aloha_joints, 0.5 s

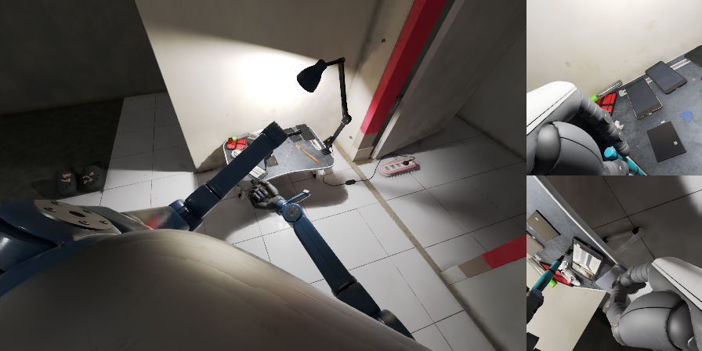R joints 24 -2 -57 67 85 -18 110, 654 372 364, 32 87 38, 13 35 -93, 0, tips 46 111 135, 41 156 173, 7 57 91, -14 54 83, -31 53 78. L joints 24 22 -19 93 -9 -91 70, 791 383 383, 9 0 -100, -57 -82 -5, 2, tips 21 -56 176, 34 -78 177, 8 -79 177, -14 -61 79, -32 -60 72. Torso joints 5. Camera 123 39 1115, 57 31 -76, 47 -88 0
[0.417, 0.388, -0.336, 1.626, -0.150, -1.596, 1.223, 0.01, 0.021, -0.056, 0.176, 0.034, -0.078, 0.177, 0.008, -0.079, 0.177, -0.014, -0.061, 0.079, -0.032, -0.060, 0.072, 0.410, -0.034, -1.003, 1.169, 1.487, -0.319, 1.920, 0.00, 0.046, 0.111, 0.135, 0.041, 0.156, 0.173, 0.007, 0.057, 0.091, -0.014, 0.054, 0.083, -0.031, 0.053, 0.078, 0.005]

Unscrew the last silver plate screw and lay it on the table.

[0.542, 0.216, -0.307, 1.401, -0.391, -1.877, 1.571, 0.00, 0.024, -0.068, 0.172, 0.032, -0.071, 0.174, 0.008, -0.074, 0.174, -0.014, -0.061, 0.079, -0.031, -0.060, 0.072, 0.410, -0.035, -1.003, 1.167, 1.488, -0.320, 1.918, 0.00, 0.046, 0.112, 0.135, 0.041, 0.156, 0.172, 0.007, 0.057, 0.090, -0.014, 0.054, 0.083, -0.031, 0.053, 0.077, 0.006]
